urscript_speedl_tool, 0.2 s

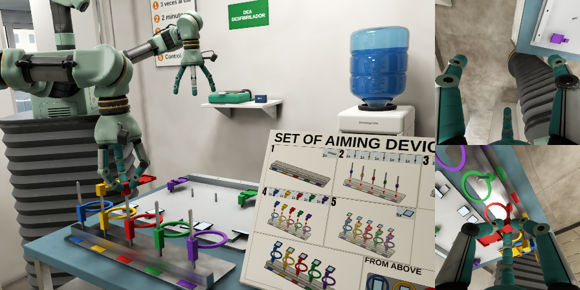R -209 237 772, 2 100 2, -99 2 16, 15, tips 0 -16 146, 13 7 145, -14 8 146. L -91 99 1435, 0 100 0, 6 0 -100, 142, tips 0 82 147, 71 -41 147, -71 -41 147. Base. Camera 407, -1 21 98, 100 6 0

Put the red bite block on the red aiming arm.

speedl(in_tool([0.000, 0.000, 0.009, 0.00, 0.00, 0.00]), a=5) # right
rq_move(255) # right
set_thumb([0.000, 0.000, 0.000]) # right
set_index([0.000, 0.000, 0.000]) # right
set_middle([0.000, 0.000, 0.000]) # right
speedl(in_tool([0.000, 0.000, 0.000, 0.00, 0.00, 0.00]), a=5) # left
rq_move(0) # left
set_thumb([0.000, 0.000, 0.000]) # left
set_index([0.000, 0.000, 0.000]) # left
set_middle([0.000, 0.000, 0.000]) # left
set_base([0.000, 0.000, 0.00])
